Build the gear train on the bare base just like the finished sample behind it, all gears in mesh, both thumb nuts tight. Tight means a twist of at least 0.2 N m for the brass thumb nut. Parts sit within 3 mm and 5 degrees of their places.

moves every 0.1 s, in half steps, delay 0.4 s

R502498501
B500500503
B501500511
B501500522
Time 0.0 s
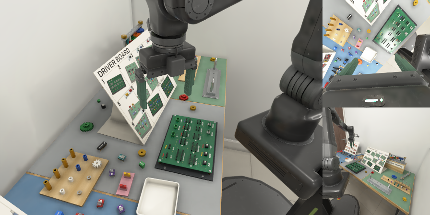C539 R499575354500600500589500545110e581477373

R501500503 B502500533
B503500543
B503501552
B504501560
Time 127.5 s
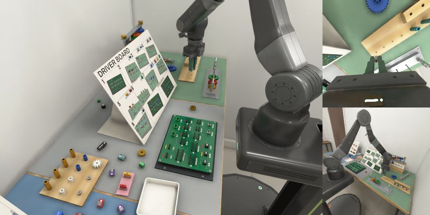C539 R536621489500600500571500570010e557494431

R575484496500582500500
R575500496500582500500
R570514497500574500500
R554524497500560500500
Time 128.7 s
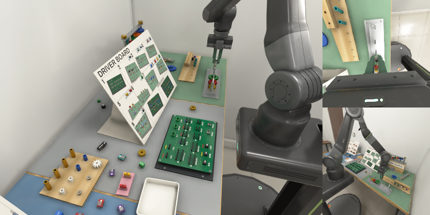C539 R564617489500600500597500474010e572488429

hold
hold
hold
R498500499
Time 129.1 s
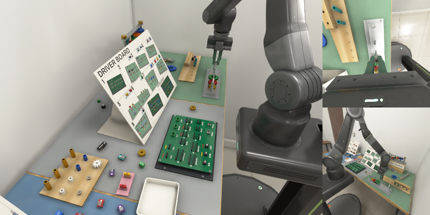C539 R565618489500600500597500474010e572488430

R498504499
R498508499
R501510498
R501510498
R501510498
R501510498
R499510497
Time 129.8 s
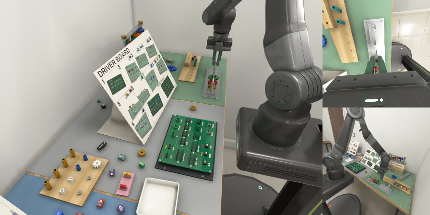C539 R564619489500600500597500474010e571489431

R499510497
R501510498
R501510498
R501510498
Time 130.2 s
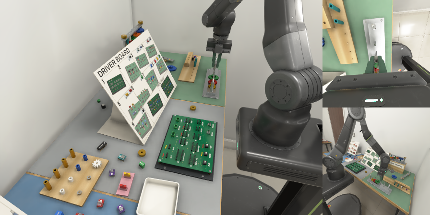C539 R564622489500600500597500474010e570490433

R499510497
R501510498
R501510498
R501510498
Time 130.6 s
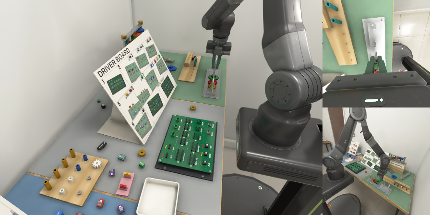C539 R564625489500600500597500474010e570492434

R499510497
R499510497
R501510498
R501510498
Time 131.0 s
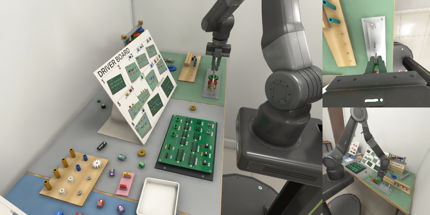C539 R564627489500600500597500474010e569493436

R501510498
R501510498
R501510498
R501510498
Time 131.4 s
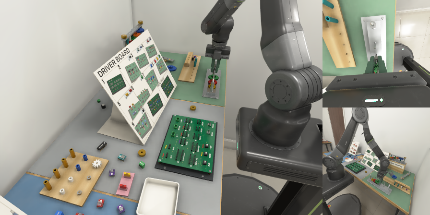C539 R564630489500600500597500474010e568494438

R499510497
R499510497
R501510498
hold
